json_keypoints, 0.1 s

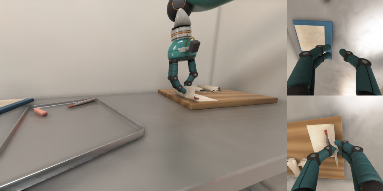R 499 -272 905, -2 -13 -99, 14 98 -13, 0, tips 0 -5 146, 12 7 148, -12 7 147. L 507 308 935, 19 0 -98, -98 1 -19, 21, tips 0 20 145, 12 -19 146, -12 -18 147. Base. Head -18 12. Camera 184 -29 958, 93 -30 -21, -31 -95 0
{"right": {"points": [501.7, -256.0, 1024.2, 497.9, -281.5, 906.6, 500.7, -261.9, 903.9], "thumb": [0.0, -4.6, 145.6], "index": [11.5, 6.6, 148.0], "middle": [-11.5, 6.8, 147.1]}, "left": {"points": [483.9, 308.8, 1053.2, 486.8, 308.4, 931.5, 527.0, 308.0, 939.3], "thumb": [0.0, 19.6, 145.3], "index": [11.5, -18.7, 146.4], "middle": [-11.5, -18.3, 146.5]}, "base": [0.0, 0.0, 0.000], "head": [-0.313, 0.209]}

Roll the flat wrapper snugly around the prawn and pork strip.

{"right": {"points": [499.4, -272.5, 1027.1, 497.1, -286.6, 907.5, 499.9, -266.8, 906.8], "thumb": [0.0, 2.0, 142.5], "index": [11.5, -2.0, 144.5], "middle": [-11.5, 1.9, 144.2]}, "left": {"points": [483.7, 308.9, 1053.4, 486.3, 308.6, 931.7, 527.3, 308.2, 939.7], "thumb": [0.0, 19.7, 145.3], "index": [11.5, -19.1, 146.3], "middle": [-11.5, -18.4, 146.5]}, "base": [0.1, -0.1, 0.000]}
